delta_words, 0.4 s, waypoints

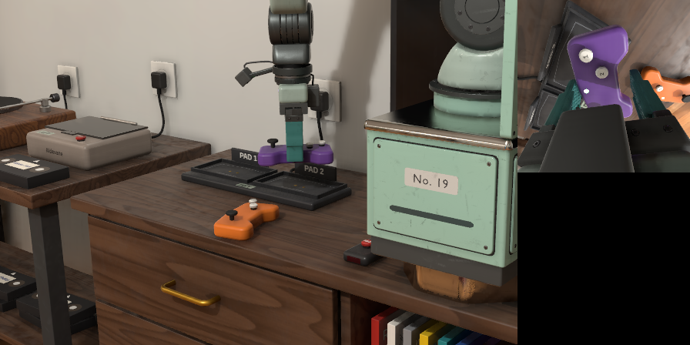R 51 385 1501, 0 100 0, -3 0 -100, 70. Camera 487, -1 27 96, 100 4 0

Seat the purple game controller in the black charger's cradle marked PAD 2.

R left 7 down 12 away 28 cw 29 close 10
